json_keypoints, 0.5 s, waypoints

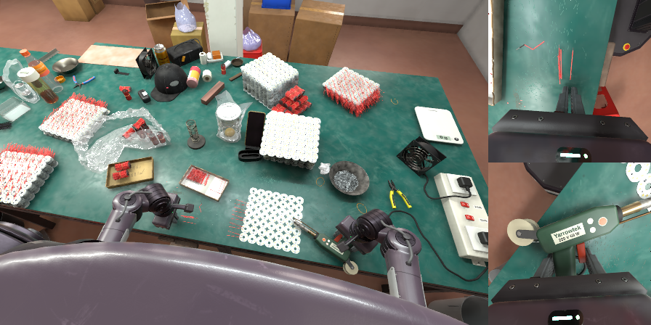R 363 -295 763, -1 1 -100, 64 76 0, 55. L 314 320 763, 1 0 -100, -100 -1 -1, 5. Base. Head 12 58. Camera 120 14 1567, 52 11 -85, 21 -98 0
{"right": {"points": [363.3, -295.4, 883.2, 338.5, -323.2, 763.2, 386.8, -265.9, 763.3]}, "left": {"points": [313.0, 319.4, 883.3, 301.4, 319.7, 763.2, 326.3, 320.1, 763.4]}, "base": [0.0, 0.0, 0.000], "head": [0.210, 1.011]}

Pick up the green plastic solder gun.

{"right": {"points": [363.0, -295.4, 883.2, 334.2, -327.7, 763.1, 390.6, -261.1, 763.4]}, "left": {"points": [313.1, 319.5, 883.2, 300.3, 319.8, 763.1, 327.7, 320.2, 763.4]}, "base": [0.0, 0.1, 0.000], "head": [0.208, 1.010]}
